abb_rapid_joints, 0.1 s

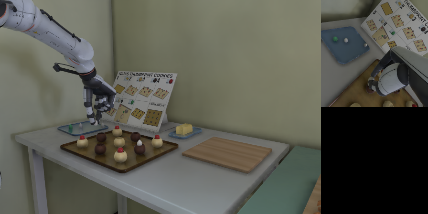R joints -23 8 100 -21 49 2, 611 241 91, -10 -2 -99, 97 22 -11, 1, tips 22 50 176, 23 82 178, 10 64 89, -14 60 80, -31 59 73. Torso joints 320. Base. Camera -85 -568 343, 81 56 -19, 57 -82 -1
MoveAbsJ [-23.3,8.4,99.5,-20.6,48.7,2.3], vmax, fine, tool0;
g_MoveTo 1.5;
Set_thumb [21.5,50.0,176.0];
Set_index [23.2,81.8,178.0];
Set_middle [9.5,63.8,89.2];
Set_ring [-14.1,59.8,80.1];
Set_little [-30.9,59.2,72.7];
Set_torso [319.9];
Set_base [0.0,0.0,0.0];

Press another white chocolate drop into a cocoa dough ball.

MoveAbsJ [-19.8,2.9,105.1,-18.3,52.0,-4.1], vmax, fine, tool0;
g_MoveTo 0.0;
Set_thumb [22.4,59.5,173.4];
Set_index [24.5,72.6,175.1];
Set_middle [9.5,64.0,88.9];
Set_ring [-15.1,61.8,79.1];
Set_little [-30.1,58.7,73.2];
Set_base [0.1,0.2,0.0];
